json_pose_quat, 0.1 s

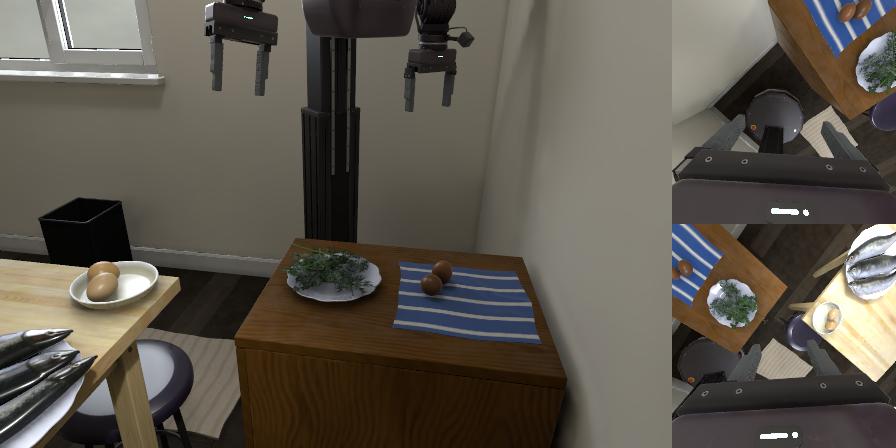R 403 -532 1083, 10 -19 -98, -2 -98 19, 66. L 372 -48 1004, 0 0 -100, 0 -100 0, 110. Camera 1174 -858 1192, -75 51 -41, 56 83 0
{"right": {"position": [0.403, -0.532, 1.083], "rotation": [0.094, 0.994, -0.003, 0.052], "gripper": 0.066}, "left": {"position": [0.372, -0.048, 1.004], "rotation": [0.001, -1.000, 0.000, 0.001], "gripper": 0.110}}

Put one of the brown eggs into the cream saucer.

{"right": {"position": [0.407, -0.573, 1.074], "rotation": [0.148, 0.984, 0.008, 0.104]}, "left": {"rotation": [0.000, -1.000, 0.000, 0.001]}}
